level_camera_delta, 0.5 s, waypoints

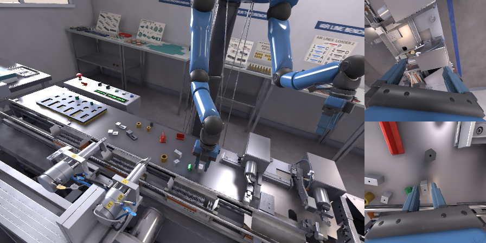R 158 593 514, 0 100 0, 96 0 -27, 31. L 585 338 526, 2 98 -21, 82 10 56, 94. Base. Camera 1523, 7 58 81, 99 -12 0

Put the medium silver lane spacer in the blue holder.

R499505500500500500500 L500499501499500500500 B500500500
